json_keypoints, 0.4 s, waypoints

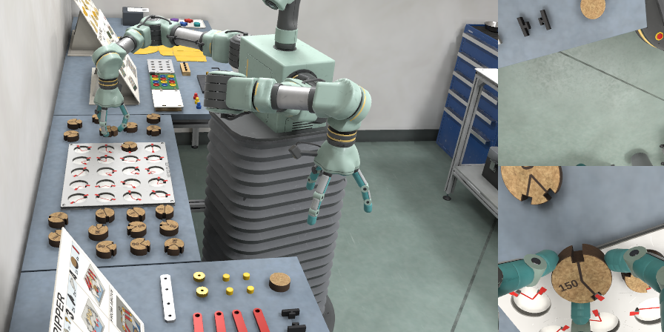R 460 -341 63, 0 0 -100, -42 91 0, 45, tips 0 -30 146, 27 15 146, -27 15 146. L 209 569 261, 0 0 -100, 0 -100 0, 142, tips 0 82 147, 71 -41 147, -71 -41 147. Base. Camera 903 1466 932, -42 -78 -47, -90 44 8
{"right": {"points": [460.9, -340.9, 182.5, 473.9, -370.1, 62.4, 446.8, -311.0, 62.7], "thumb": [0.0, -29.7, 145.8], "index": [26.6, 15.4, 145.9], "middle": [-27.1, 15.2, 146.1]}, "left": {"points": [209.2, 569.3, 380.7, 208.8, 488.2, 260.7, 208.9, 650.3, 260.7], "thumb": [0.0, 82.0, 146.6], "index": [71.1, -41.1, 146.5], "middle": [-71.1, -41.1, 146.5]}, "base": [0.0, 0.0, 0.000]}

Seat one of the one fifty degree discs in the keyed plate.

{"right": {"points": [485.9, -298.3, 166.9, 500.6, -318.1, 46.9, 471.1, -277.6, 47.0], "thumb": [0.0, -17.5, 141.4], "index": [11.6, 6.4, 139.9], "middle": [-10.1, 7.2, 139.1]}, "left": {"points": [209.0, 569.9, 380.4, 208.8, 488.8, 260.4, 208.9, 650.9, 260.3]}}
